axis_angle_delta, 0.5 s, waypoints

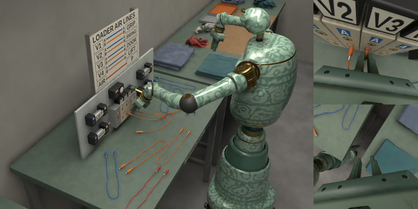R 400 -336 224, 15 15 -98, 71 -71 0, 26. L 631 353 79, 58 -1 -81, 0 -100 1, 11. Base. Camera -203 1750 1234, 36 -74 -57, -89 -45 1

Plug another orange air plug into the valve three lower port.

right position: 0.0 0.0 0.0
left position: -0.2 -0.1 0.1; gripper: 2.2
base: 0.0 0.0 0.1
